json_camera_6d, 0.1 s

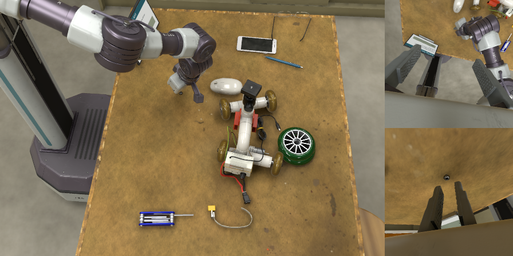R -43 -129 1315, -23 23 95, -75 58 -32, 23. L -34 -409 940, 2 50 86, -9 86 -50, 104. Camera 1896, -2 -50 -86
{"right": {"position": [-0.043, -0.129, 1.315], "rotation": [0.623, 0.782, -0.038, -0.748, 0.580, -0.324], "gripper": 0.023}, "left": {"position": [-0.034, -0.409, 0.940], "rotation": [0.996, 0.063, -0.062, -0.085, 0.863, -0.498], "gripper": 0.104}}

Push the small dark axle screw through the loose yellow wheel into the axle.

{"right": {"position": [-0.043, -0.124, 1.323], "rotation": [0.643, 0.765, -0.030, -0.730, 0.601, -0.326], "gripper": 0.023}, "left": {"position": [-0.034, -0.409, 0.941], "rotation": [0.996, 0.062, -0.063, -0.085, 0.862, -0.500], "gripper": 0.104}}
